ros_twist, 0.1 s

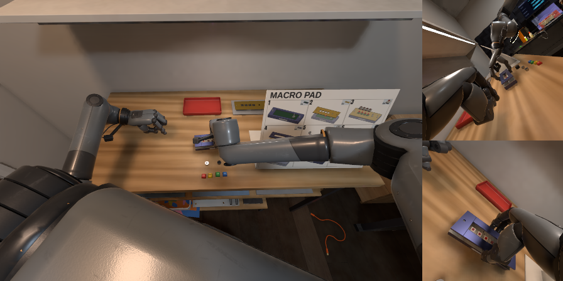R 482 155 40, 3 0 -100, 89 46 2, 52, tips 17 11 124, 27 79 124, 6 80 125, -14 43 57. L 420 359 66, 25 -47 -85, -40 75 -53, 0, tips 23 -44 81, 23 -47 124, 6 -44 75, -13 -41 67. Head 22 56. Camera 116 27 598, 52 21 -83, 37 -93 0

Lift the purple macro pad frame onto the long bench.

right_twist: {linear: {x: -0.004, y: -0.001, z: 0.033}, angular: {x: 0.00, y: 0.00, z: 0.00}}
right_gripper: {position: 0.037}
right_thumb: {thumb_x: 0.000, thumb_y: 0.000, thumb_z: 0.000}
right_index: {index_x: 0.000, index_y: 0.000, index_z: 0.000}
right_middle: {middle_x: 0.000, middle_y: 0.000, middle_z: 0.000}
right_ring: {ring_x: 0.000, ring_y: 0.000, ring_z: 0.000}
left_twist: {linear: {x: 0.000, y: 0.000, z: 0.000}, angular: {x: 0.00, y: 0.00, z: 0.00}}
left_gripper: {position: 0.000}
left_thumb: {thumb_x: 0.000, thumb_y: 0.000, thumb_z: 0.000}
left_index: {index_x: 0.000, index_y: 0.000, index_z: 0.000}
left_middle: {middle_x: 0.000, middle_y: 0.000, middle_z: 0.000}
left_ring: {ring_x: 0.000, ring_y: 0.000, ring_z: 0.000}
head: {pan: 0.00, tilt: 0.00}
